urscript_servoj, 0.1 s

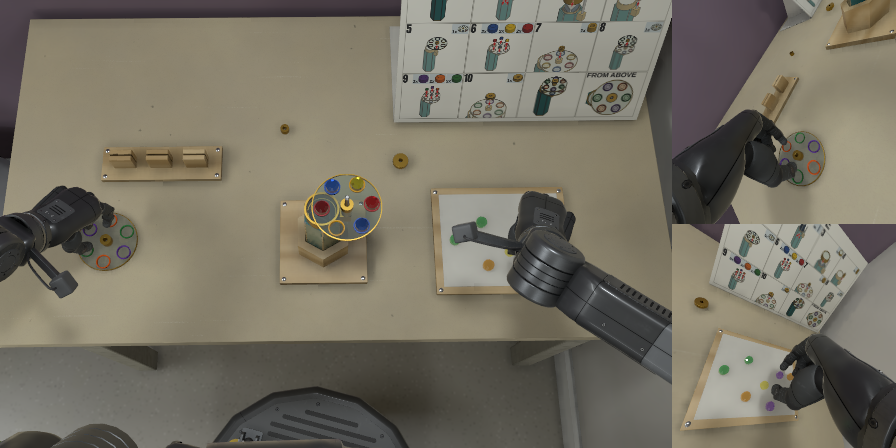R joints 109 52 -111 119 -125 69 -97, 500 -207 103, 0 -1 -100, 99 -11 0, 13, tips 15 27 124, 16 67 125, 6 43 74, -10 41 66, -21 39 60. L joints 116 107 -121 123 79 -47 -1, 352 420 52, 0 1 -100, -94 33 0, 17, tips 15 -24 124, 15 -70 125, 7 -43 74, -10 -41 66, -22 -39 59. Torso joints 227. Base. Camera 139 -16 1091, 30 7 -95, 25 -97 1
servoj([1.9030, 0.9034, -1.9302, 2.0726, -2.1894, 1.2087, -1.7008]) # right
rq_move(219) # right
set_thumb([0.015, 0.027, 0.124]) # right
set_index([0.016, 0.067, 0.125]) # right
set_middle([0.006, 0.043, 0.074]) # right
set_ring([-0.010, 0.041, 0.066]) # right
set_little([-0.021, 0.039, 0.060]) # right
servoj([2.0219, 1.8737, -2.1040, 2.1532, 1.3747, -0.8182, -0.0208]) # left
rq_move(209) # left
set_thumb([0.015, -0.024, 0.124]) # left
set_index([0.015, -0.070, 0.125]) # left
set_middle([0.007, -0.043, 0.074]) # left
set_ring([-0.010, -0.041, 0.066]) # left
set_little([-0.022, -0.039, 0.059]) # left
set_torso([0.227])
set_base([0.000, 0.000, 0.0000])

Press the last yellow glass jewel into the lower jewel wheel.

servoj([1.8324, 0.9142, -1.9560, 2.0594, -2.2880, 1.1931, -1.6260]) # right
rq_move(218) # right
set_index([0.015, 0.067, 0.125]) # right
set_ring([-0.010, -0.040, 0.066]) # left
set_little([-0.021, -0.039, 0.059]) # left
set_base([0.000, 0.000, 0.0001])
